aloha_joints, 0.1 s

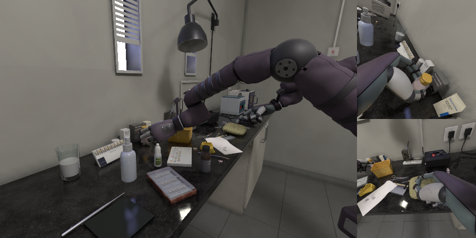R joints -33 50 -4 72 40 34 -14, 609 245 822, -35 59 -73, 87 49 -2, 0, tips 35 89 106, 29 118 140, 5 31 67, -9 30 61, -21 30 56. L joints 44 31 11 76 77 -48 -2, 588 765 808, 69 53 -49, 63 -77 6, 30, tips 14 -13 140, 25 -58 141, 7 -58 141, -9 -36 58, -23 -35 52. Torso joints 305. Camera -154 770 1055, 95 -19 -23, -19 -98 2
[0.760, 0.543, 0.198, 1.323, 1.336, -0.838, -0.042, 0.26, 0.014, -0.013, 0.140, 0.025, -0.058, 0.141, 0.007, -0.058, 0.141, -0.009, -0.036, 0.058, -0.023, -0.035, 0.052, -0.583, 0.876, -0.068, 1.252, 0.701, 0.589, -0.243, 0.00, 0.035, 0.089, 0.106, 0.029, 0.118, 0.140, 0.005, 0.031, 0.067, -0.009, 0.030, 0.061, -0.021, 0.030, 0.056, 0.305]

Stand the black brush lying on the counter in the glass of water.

[0.759, 0.549, 0.196, 1.323, 1.330, -0.837, -0.033, 0.13, 0.017, -0.042, 0.134, 0.022, -0.043, 0.136, 0.006, -0.044, 0.135, -0.009, -0.036, 0.058, -0.023, -0.035, 0.052, -0.583, 0.875, -0.067, 1.253, 0.702, 0.589, -0.243, 0.00, 0.035, 0.089, 0.106, 0.029, 0.117, 0.140, 0.005, 0.031, 0.068, -0.009, 0.030, 0.061, -0.021, 0.030, 0.056, 0.305]
